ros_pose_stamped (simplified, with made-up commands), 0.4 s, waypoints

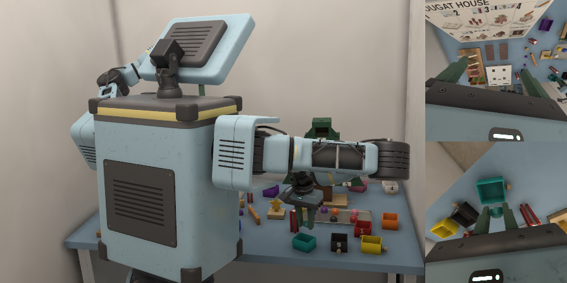R 300 -257 74, 10 0 -100, 8 100 0, 26. L 480 296 413, 0 0 -100, 0 -100 0, 110. Base. Camera -937 -794 765, 78 55 -28, 55 -83 -8
right_pose: {position: {x: 0.3004, y: -0.2569, z: 0.0744}, orientation: {x: 0.040, y: 0.998, z: 0.000, w: 0.050}}
right_gripper: {position: 0.0262}
left_pose: {position: {x: 0.4799, y: 0.2964, z: 0.4131}, orientation: {x: 1.000, y: 0.001, z: 0.000, w: 0.000}}
left_gripper: {position: 0.1100}
base: {forward: 0.0000, left: 0.0000, turn_left: 0.000}

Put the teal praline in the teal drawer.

right_pose: {position: {x: 0.2795, y: -0.2593, z: 0.0641}, orientation: {x: 0.085, y: 0.992, z: -0.005, w: 0.091}}
right_gripper: {position: 0.0237}
left_pose: {position: {x: 0.4799, y: 0.2965, z: 0.4136}, orientation: {x: 1.000, y: 0.001, z: 0.000, w: 0.000}}
base: {forward: -0.0003, left: -0.0003, turn_left: 0.000}
